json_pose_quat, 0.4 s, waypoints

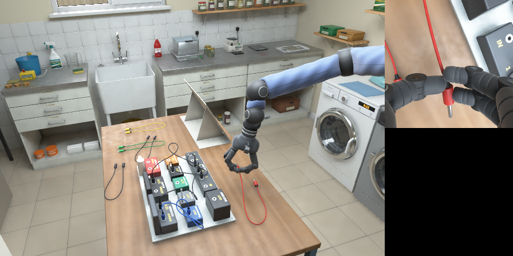R 448 -758 100, 25 1 -97, 80 -57 20, 1, tips 0 -15 158, 15 2 159, -15 15 161. Base. Camera 970 70 871, -31 -81 -50, -92 38 -3
{"arm": {"position": [0.448, -0.758, 0.100], "rotation": [0.054, 0.877, 0.463, 0.115], "gripper": 0.001, "thumb": [0.000, -0.015, 0.158], "index": [0.015, 0.002, 0.159], "middle": [-0.015, 0.015, 0.161]}, "base": [0.000, 0.000, 0.000]}

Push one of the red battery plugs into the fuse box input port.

{"arm": {"position": [0.480, -0.760, 0.130], "rotation": [0.092, 0.904, 0.300, 0.291], "gripper": 0.000, "thumb": [0.000, -0.001, 0.150], "index": [0.015, -0.008, 0.153], "middle": [-0.015, 0.001, 0.154]}}
